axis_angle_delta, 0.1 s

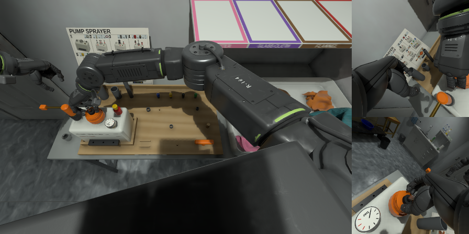R 466 225 225, 0 2 -100, 10 99 2, 34, tips 13 15 104, 20 62 105, 5 62 105, -8 35 50, -19 34 46. L 546 293 312, 0 0 -100, -81 59 0, 21, tips 13 -16 105, 13 -62 106, 5 -37 62, -8 -34 55, -17 -33 50. Base. Head -15 61. Camera 118 -14 683, 46 -13 -88, -26 -97 0

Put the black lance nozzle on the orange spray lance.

right position: 0.0 0.0 0.0; gripper: 3.4; thumb: 0.0 0.1 0.0; index: 0.0 0.1 0.0; middle: 0.0 0.1 0.1; ring: 0.0 0.0 0.3; little: 0.0 0.0 0.3
left gripper: 0.7; thumb: 0.1 -1.4 -0.3; index: 0.1 1.3 -0.3; middle: 0.0 0.0 -0.1; ring: 0.0 0.0 0.0; little: 0.0 0.0 -0.1
base: 0.0 0.0 0.0
